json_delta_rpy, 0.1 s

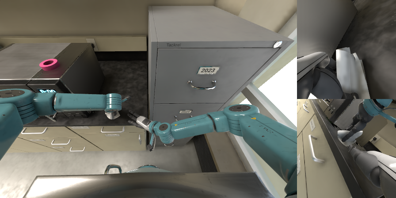R 379 49 867, 24 24 -94, 65 68 34, 29, tips 55 103 75, 26 141 100, 4 153 102. L 446 224 915, 0 0 -100, -56 -83 0, 18, tips 15 -24 124, 16 -69 125, 6 -44 67. Camera 116 -1 1450, 63 -1 -78, -2 -100 0

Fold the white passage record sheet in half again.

{"left": {"position": {"x": -0.4, "y": -0.3, "z": 1.5}, "grip": 0.17, "thumb": {"thumb_x": -0.1, "thumb_y": 1.5, "thumb_z": 0.2}, "index": {"index_x": 0.1, "index_y": -1.6, "index_z": 0.1}}}
